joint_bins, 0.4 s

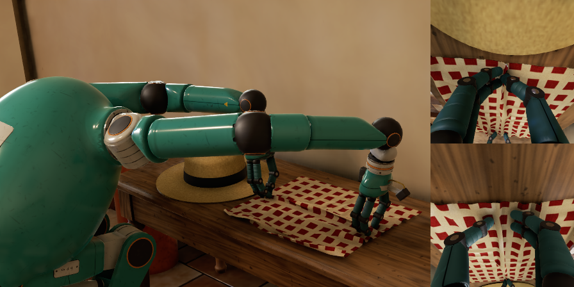R joints -13 106 41 59 -61 83 -25, 490 -647 478, -2 17 -99, -100 -1 2, 27, tips 0 -23 146, 12 21 146, -12 21 146. L joints 141 -9 -71 39 -92 82 78, 483 -326 480, -6 -20 -98, 100 0 -6, 0, tips 0 5 147, 12 -7 148, -12 -6 148. Torso joints 17. Camera -742 -1544 1243, 62 71 -34, 73 -68 -8

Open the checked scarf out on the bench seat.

128 128 127 128 129 127 128 37 128 132 128 128 124 128 128 125 128 128 128 128 127 128 128 128 0 128 128 128 128 128 128 128 128 128 128
